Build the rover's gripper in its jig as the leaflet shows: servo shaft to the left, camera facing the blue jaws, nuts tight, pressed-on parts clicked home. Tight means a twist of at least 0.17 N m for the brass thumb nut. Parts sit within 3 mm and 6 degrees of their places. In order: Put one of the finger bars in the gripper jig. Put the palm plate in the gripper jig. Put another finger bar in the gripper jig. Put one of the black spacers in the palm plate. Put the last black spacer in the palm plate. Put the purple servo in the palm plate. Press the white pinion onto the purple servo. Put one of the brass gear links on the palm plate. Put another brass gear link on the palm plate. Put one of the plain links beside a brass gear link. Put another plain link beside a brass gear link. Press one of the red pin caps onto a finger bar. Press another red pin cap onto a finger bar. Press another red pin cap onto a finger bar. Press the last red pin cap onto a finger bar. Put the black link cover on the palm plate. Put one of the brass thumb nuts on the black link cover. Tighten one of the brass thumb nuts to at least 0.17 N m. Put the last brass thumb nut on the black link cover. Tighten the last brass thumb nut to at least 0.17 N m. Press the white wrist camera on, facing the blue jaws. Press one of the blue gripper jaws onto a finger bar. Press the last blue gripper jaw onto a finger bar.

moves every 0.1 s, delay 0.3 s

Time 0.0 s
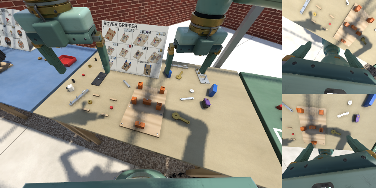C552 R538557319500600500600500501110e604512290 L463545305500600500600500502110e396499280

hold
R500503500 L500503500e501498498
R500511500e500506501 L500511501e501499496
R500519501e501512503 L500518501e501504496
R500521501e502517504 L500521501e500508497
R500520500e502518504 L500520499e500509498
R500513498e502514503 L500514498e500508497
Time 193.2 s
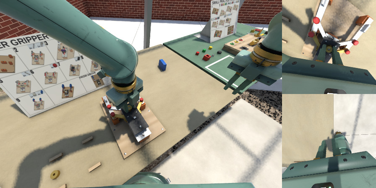C552 R584572311500600500566500425019e632525257 L489588301500600500577500564020e436486286

L500500500499556500500
L500500499499556500500
L500500499500557500500
L500500499500557500500
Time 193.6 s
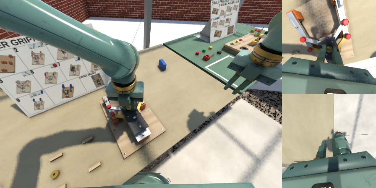C552 R584572311500600500566500425019e632525257 L489588301500600500599500484020e426498293

L500500499500556500500
L500500500500556500500
L500500500500557500500
L500501500500557500500
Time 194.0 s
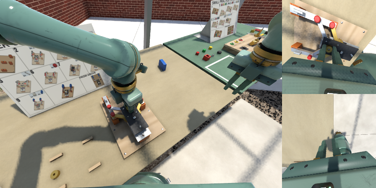C552 R584572311500600500566500425019e632525257 L489588301500600500553500415020e421509297

L500501500500557500500
L500501500500556500500
L500501501500556500500
L499501501500556500500
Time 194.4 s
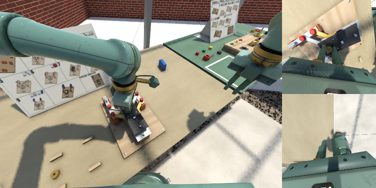C552 R584572311500600500566500425019e632525257 L489588301500600500470500405020e418518300

L499501501500557499500
L500501501500557500500
L500501501500557500500
L500501501500556500500
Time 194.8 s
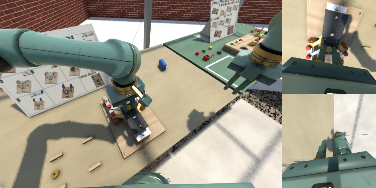C552 R584572311500600500566500425019e632525257 L489588301500600500408500460020e417528301

L500501501500557500500
L500501501500556499500
L500501501500556499500
L501501501500556500500
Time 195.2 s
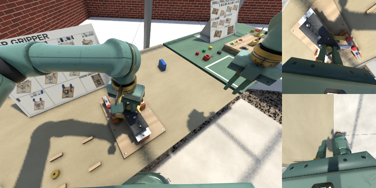C552 R584572311500600500566500425019e632525257 L489588301499600500410500544020e417537302

L501501500500556500500
L500500500500556500500
L500500500500555499500e506524497
L501500500500547499500
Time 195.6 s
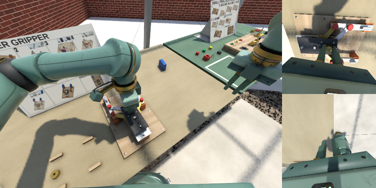C552 R584572311500600500566500425019e632525257 L489588301500600500474500597020e418545302

L501500500500537500514
L501500500500521500510
hold
hold
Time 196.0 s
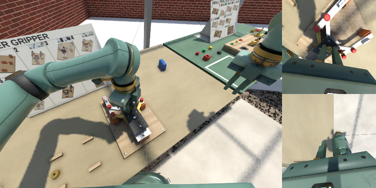C552 R584572311500600500566500425019e632525257 L489588302500600500553500585033e420555300

L500499498500497500500
L500499499500485500500
L499499499500471500500
L499500499500457500500e495486501
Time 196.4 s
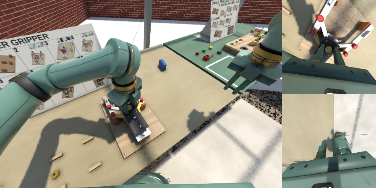C552 R584572311500600500566500425019e632525257 L489588301500600500557500582030e421556300

L499500500500447500500
L500499500500444500500
L500499499500443500500
L500499500501442500500e497480501
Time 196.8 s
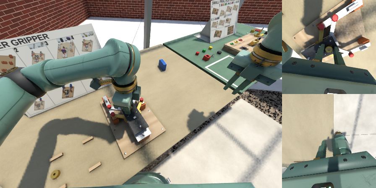C552 R584573311500600500566500425019e632525257 L489589301500600500510500599030e419552301

L500499500501442500500
L500499499500443500500
L500499499500443500500
L500499500500443499500
